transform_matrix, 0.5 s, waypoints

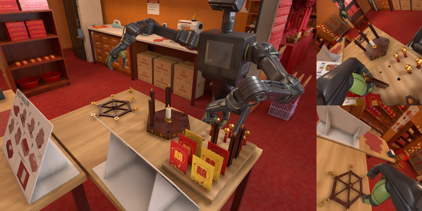R 523 -399 244, 1 1 -100, 86 -51 0, 52, tips 15 13 124, 24 81 126, 6 80 125, -10 40 66, -21 39 59. L 544 255 165, 0 0 -100, 3 100 0, 6, tips 15 -31 124, 16 -59 125, 7 -44 72, -9 -40 64, -21 -40 57. Base. Camera 1169 531 626, -63 -59 -50, -68 73 0
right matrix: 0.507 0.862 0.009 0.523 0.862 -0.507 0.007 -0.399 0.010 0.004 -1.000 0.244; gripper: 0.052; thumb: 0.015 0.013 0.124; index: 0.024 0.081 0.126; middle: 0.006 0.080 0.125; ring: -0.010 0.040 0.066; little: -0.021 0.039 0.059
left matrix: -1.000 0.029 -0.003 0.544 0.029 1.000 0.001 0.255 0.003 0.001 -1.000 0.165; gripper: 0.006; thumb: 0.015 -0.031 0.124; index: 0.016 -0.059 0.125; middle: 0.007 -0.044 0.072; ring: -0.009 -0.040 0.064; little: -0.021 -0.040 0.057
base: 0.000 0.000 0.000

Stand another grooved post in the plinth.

right matrix: 0.507 0.862 0.009 0.522 0.862 -0.507 0.008 -0.399 0.011 0.004 -1.000 0.244; index: 0.024 0.082 0.125; middle: 0.006 0.081 0.125
left matrix: -0.985 -0.171 -0.004 0.545 -0.171 0.985 0.002 0.234 0.004 0.002 -1.000 0.203; gripper: 0.000; thumb: 0.016 -0.046 0.120; index: 0.017 -0.047 0.121; middle: 0.007 -0.044 0.067; ring: -0.009 -0.040 0.059; little: -0.021 -0.040 0.054
